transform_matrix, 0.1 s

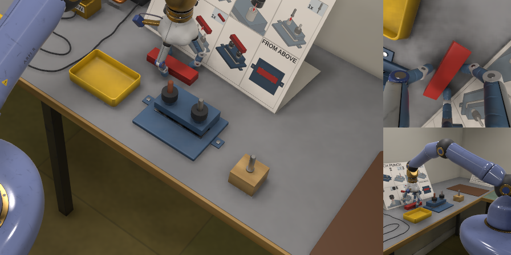R 663 -16 19, 0 0 -100, 100 2 0, 62, tips 0 -40 146, 33 19 146, -33 20 146. Base. Camera -217 -631 1104, 53 33 -78, 60 -79 8
matrix: -0.018 1.000 0.000 0.663 1.000 0.018 0.003 -0.016 0.003 0.000 -1.000 0.019; gripper: 0.062; thumb: 0.000 -0.040 0.146; index: 0.033 0.019 0.146; middle: -0.033 0.020 0.146
base: 0.000 0.000 0.000

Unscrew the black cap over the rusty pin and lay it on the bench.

matrix: 0.070 0.998 0.000 0.661 0.998 -0.070 0.002 -0.015 0.002 0.000 -1.000 0.041; gripper: 0.063; index: 0.034 0.020 0.146
